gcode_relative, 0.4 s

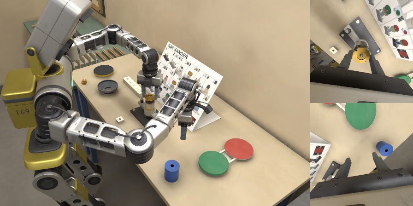R 516 -182 162, 0 0 -100, -34 -94 0, 64. L 439 99 143, -1 0 -100, 87 -50 -1, 49. Base. Camera 220 -947 934, 18 77 -62, 97 -22 0

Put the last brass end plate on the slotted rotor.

T2 G91 G1 X0.1 Y0.0 Z-19.5 A0.0 B-0.2 C0.0 S39.2
